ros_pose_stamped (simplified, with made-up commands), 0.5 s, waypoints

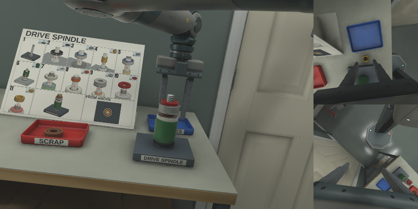R 372 -239 1244, 0 0 -100, 0 100 0, 128. L 599 88 963, -1 0 -100, -55 -84 0, 55. Base. Camera 79 562 1173, 76 -60 -26, -59 -80 13
right_pose: {position: {x: 0.3716, y: -0.2391, z: 1.2436}, orientation: {x: 0.000, y: -1.000, z: -0.001, w: 0.001}}
right_gripper: {position: 0.1280}
left_pose: {position: {x: 0.5987, y: 0.0882, z: 0.9631}, orientation: {x: -0.958, y: 0.286, z: 0.004, w: 0.000}}
left_gripper: {position: 0.0552}
base: {forward: 0.0000, left: 0.0000, turn_left: 0.000}

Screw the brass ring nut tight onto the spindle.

right_pose: {position: {x: 0.3715, y: -0.2394, z: 1.2438}, orientation: {x: 0.000, y: -1.000, z: -0.001, w: 0.001}}
left_pose: {position: {x: 0.6014, y: 0.0896, z: 0.8945}, orientation: {x: -0.958, y: 0.286, z: 0.001, w: 0.000}}
